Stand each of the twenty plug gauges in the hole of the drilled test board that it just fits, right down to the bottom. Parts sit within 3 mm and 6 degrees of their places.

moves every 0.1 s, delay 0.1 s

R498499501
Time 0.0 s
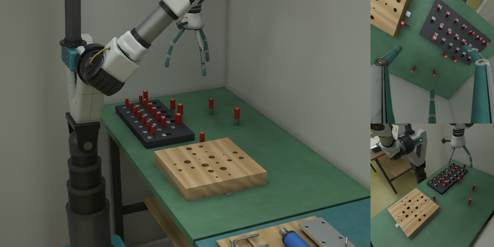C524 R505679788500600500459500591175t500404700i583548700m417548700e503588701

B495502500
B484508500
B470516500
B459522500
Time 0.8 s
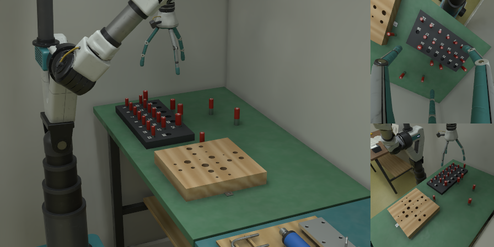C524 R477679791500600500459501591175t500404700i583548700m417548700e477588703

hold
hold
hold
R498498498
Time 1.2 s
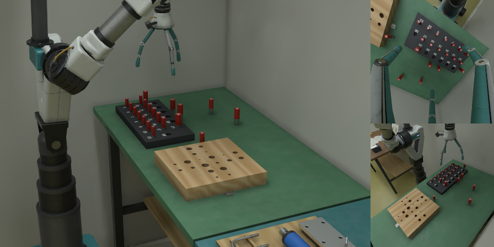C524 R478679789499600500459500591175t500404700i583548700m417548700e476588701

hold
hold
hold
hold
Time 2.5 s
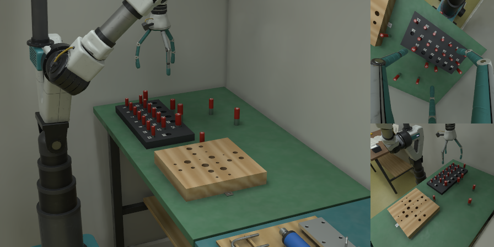C524 R472682794500600500456500590140t500424700i567538700m433538700e476588707

R472517524500493500500t500511500i490495500m510495500
R471518525500492500500t500511500i490494500m510494500
R470519525500491500500t500511500i491494500m509494500
R470519525500491500500t500511500i490494500m510494500
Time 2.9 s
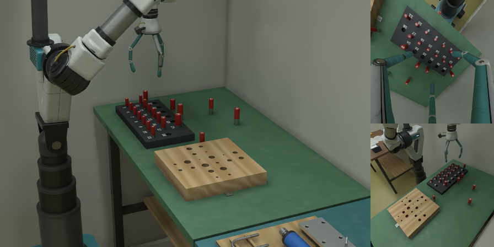C524 R463688802500600500448500586112t500438700i554531700m446531700e475589717

R471520524500490500500t500511500i490494500m510494500
R471521524501490500500t500511500i490494500m510494500
R472522523501490500500t500512500i490494500m510494500
R472523523501491500500t500512500i490494500m510494500
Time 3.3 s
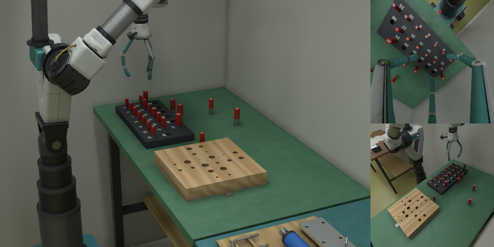C524 R453697810500600500438500578079t500455700i540523700m460523700e473592728

R473524522500491500500t500512500i489494500m511494500
R474526522500492500500t500512500i489494500m511494500
R475527521500492500500t500513500i489494500m511494500
R477528519500493500500t500513500i489494500m511494500
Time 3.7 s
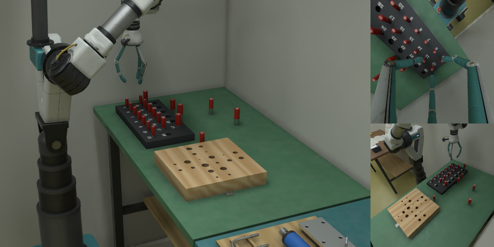C524 R445705817500600499431500572047t500472700i527515700m473515700e471596739

R480529517501494500500t500513500i489494500m511494500
R484528513501495499500t500506500i490494500m510494500
R488527510t500505500i495497500m505497500
R491522506t500504499i497498499m503498499
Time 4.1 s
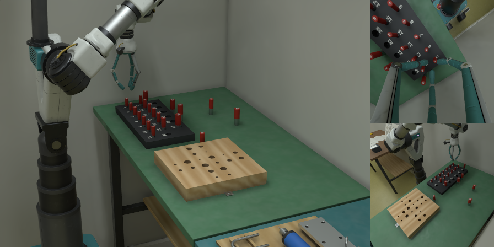C524 R440714821500600500427500568025t500481700i516509700m484509700e469601747

R494519504t500502500i499499500m501499500
R497513502500500500500
R498509501
hold
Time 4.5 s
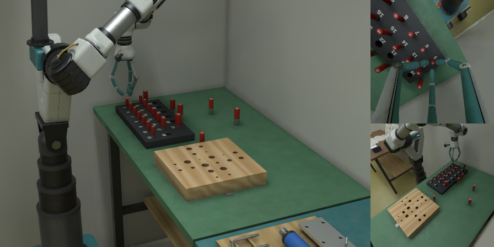C524 R439720822500600500427500568022t500483700i515509700m485509700e469603750

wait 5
R498499501
hold
hold
R498503500
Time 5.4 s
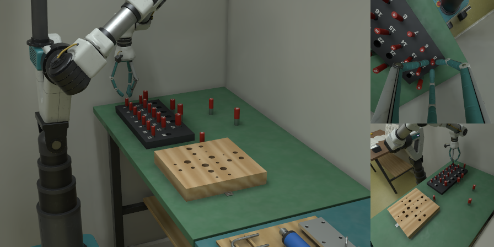C524 R439720822500600500427500568022t500483700i515509700m485509700e469604751

R498507500
R498515500
R499520501
R499519501
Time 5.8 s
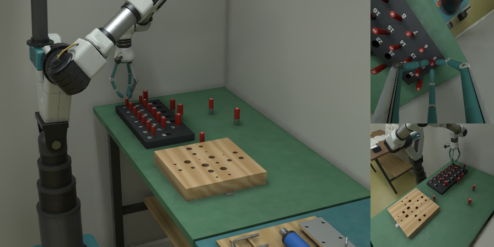C524 R438723822500600500427500568022t500483700i515509700m485509700e469605752

R499514501
R499507500
R498503500
hold
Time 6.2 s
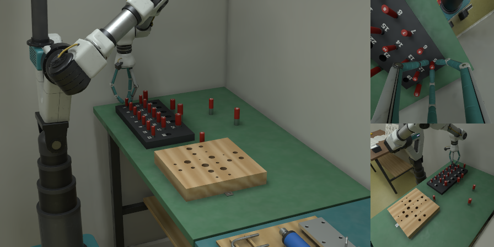C524 R438728822500600500427500568022t500483700i515509700m485509700e470607754

hold
hold
R499500500t500504500i497498500m503498500
Rt500506500i495497500m505497500
Rt500506500i495497500m505497500
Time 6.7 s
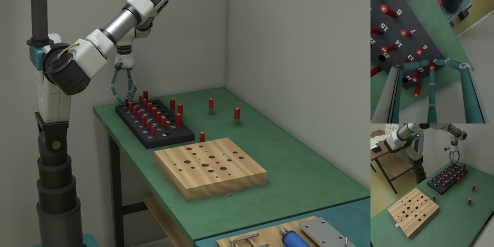C524 R438728822500600500427500568013t500488700i512506700m488506700e470607754

Rt500502499i498499499m502499499
Rt500506498i492496497m508496497
Rt500511496i486492494m514492494
R499493501t500514495i482490493m517490493
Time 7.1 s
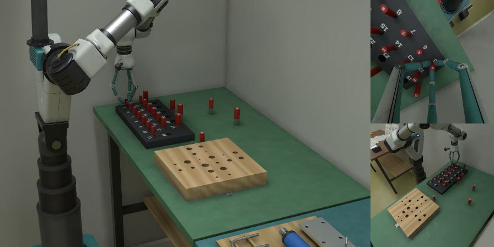C524 R438728822500600500427500568009t500490699i510505699m490506699e470607754

R499486500m517490493
R499472500
R500461498t500512496
R504454491
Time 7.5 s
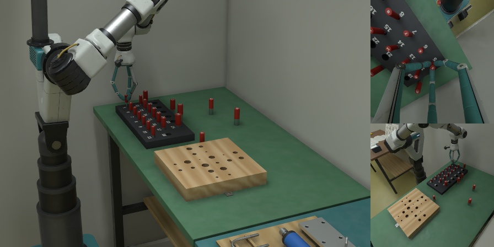C524 R439719822500600500427500568008t500490699i510505699m490506699e469604751

R509454482
R516460468
R523468456
R528478447
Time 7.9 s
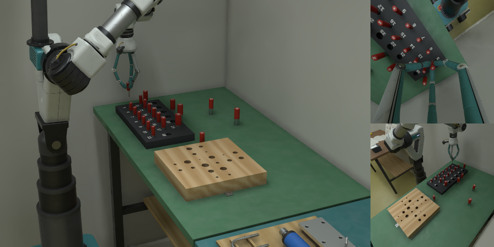C524 R445706812500600500427500568008t500490699i510505699m490506699e472596738

R531488442
R532495441
R532498441
R532499441499500501500
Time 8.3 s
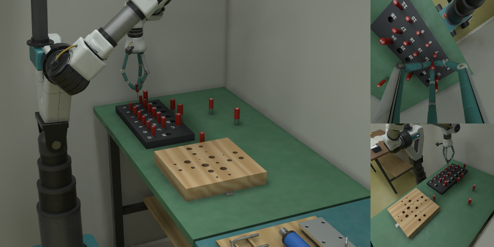C524 R455704794500600501427500568008t500490699i510505699m490506699e479594717

R532499441e512504433
R532500441e509506432
R532499441
R531499441
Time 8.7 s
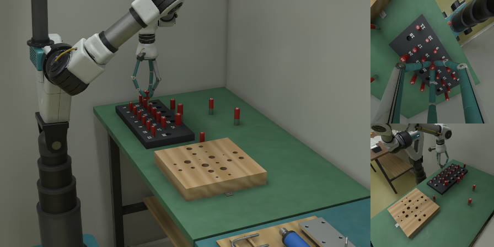C524 R466704775499600501427499568008t500490699i510505699m490506699e483596694

R531499441500500500500e507528425
R531499441e508540423
R532499440e505548423
R532499441e498548426
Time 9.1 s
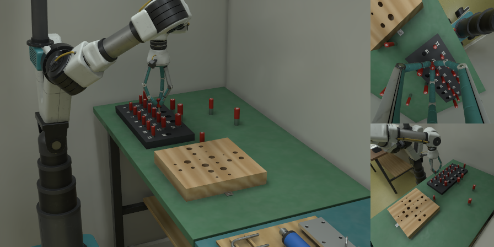C524 R477704755499600502427498568008t500490699i510505699m490506699e485607669

R532499441e491547430
R532499441
R532499441e480544439
R531500441e477544444
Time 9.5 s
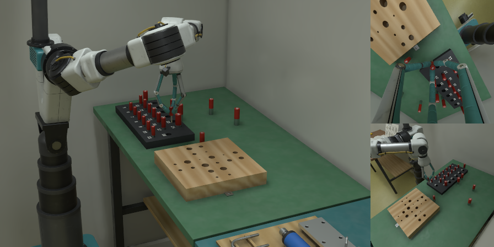C524 R490704732499600502427498568008t500490699i510505699m490506699e481621646

R531500441
R532502441
R532504441
R531509443
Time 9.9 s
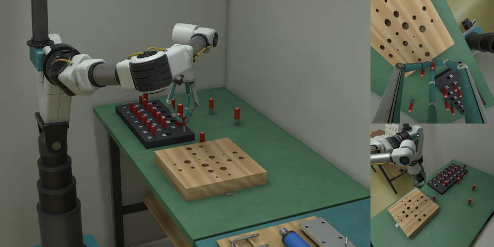C524 R502705713499600502427498568008t500490699i510505699m490506699e473635630

R529514447499500500500
R523519457
R516521468
R509520482
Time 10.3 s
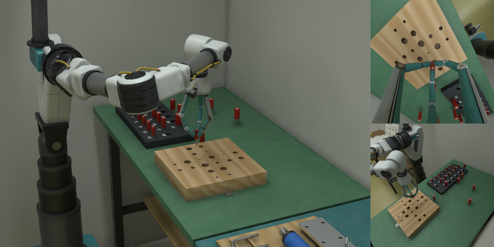C524 R509711699498600502427497568008t500490699i510505699m490506699e466644622

R503517492
hold
hold
R499500501
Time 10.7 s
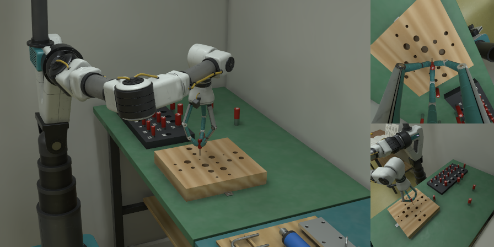C524 R510716697498600501427498568008t500490699i510505699m490506699e465646621

hold
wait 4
R499498501t500511496i483491493m516489493
hold
hold
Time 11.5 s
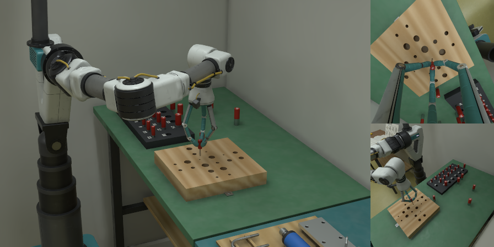C524 R511716697498600501427498568008t500490699i509505699m490505699e465646621

R498501501
R498504500500500501500
R498507500
R499507500
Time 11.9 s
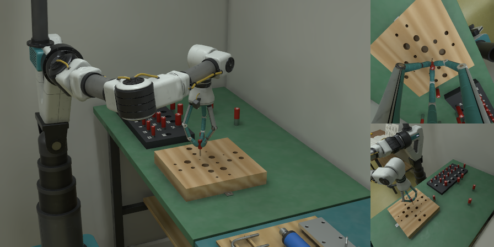C524 R510717697498600501427498568008t500490699i509505699m490505699e465646621

R499506501
R499505501
R499504501
R499503501
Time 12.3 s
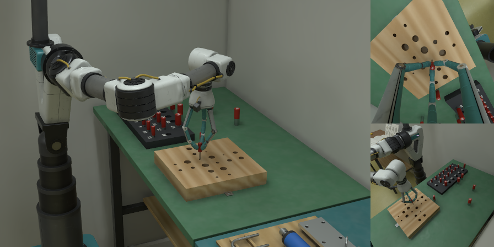C524 R511719697497600501427497568008t500490699i509505699m490505699e465646621

R498502501
hold
hold
hold
